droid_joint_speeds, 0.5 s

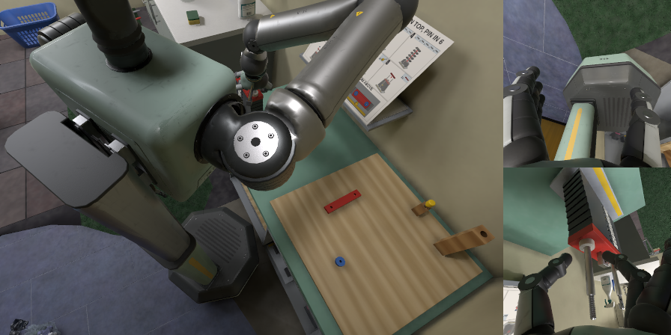R joints 109 12 -115 122 -55 -24 79, 465 38 1076, 44 26 -86, -45 89 3, 44, tips 0 -32 145, 23 102 129, 0 30 147, -23 103 129. L joints 1 27 -107 29 -1 7 -90, -22 363 470, -17 -12 -98, 96 -25 -13, 126, tips 0 76 145, 23 -74 147, 0 -74 147, -23 -74 147. Torso joints 858. Base. Camera -137 -347 1701, 43 28 -86, 57 -82 2

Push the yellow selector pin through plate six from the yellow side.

[-0.01, 0.52, -0.22, 0.37, 0.05, -0.24, 0.04, 0.61, 0.000, -0.004, 0.000, 0.000, 0.000, 0.000, 0.000, 0.003, 0.000, 0.000, 0.000, 0.000, 0.00, 0.00, 0.00, 0.01, 0.00, 0.00, 0.00, 0.00, 0.000, 0.000, 0.000, 0.000, 0.000, 0.000, 0.000, 0.000, 0.000, 0.000, 0.000, 0.000, -0.001, 0.000, 0.000, 0.000]
